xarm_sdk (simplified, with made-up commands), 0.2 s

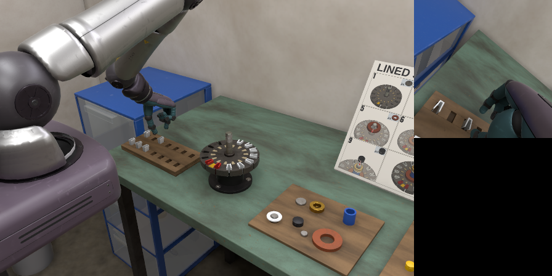R 527 266 68, -1 0 -100, 100 -4 -1, 16, tips 15 25 125, 15 68 126, 6 44 74, -10 40 66, -22 39 60. Base. Camera -128 -538 592, 64 60 -48, 66 -75 -6
arm.set_servo_cartesian([527.5, 266.3, 67.9, -179.7, 0.2, 87.4])
arm.set_gripper_position(143)
arm.move_thumb(15.3, 24.9, 124.5)
arm.move_index(15.0, 68.5, 125.7)
arm.move_middle(6.4, 43.7, 74.2)
arm.move_ring(-9.8, 40.0, 66.1)
arm.move_little(-21.6, 38.8, 59.8)
base.move(0.0, 0.0, 0.0)

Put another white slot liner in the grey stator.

arm.set_servo_cartesian([527.4, 270.4, 59.0, -179.7, -0.1, 89.2])
arm.set_gripper_position(144)
arm.move_thumb(15.0, 24.7, 124.7)
arm.move_index(14.9, 68.1, 125.7)
arm.move_middle(6.4, 44.1, 74.0)
arm.move_ring(-9.9, 39.9, 65.7)
arm.move_little(-21.4, 38.7, 59.8)
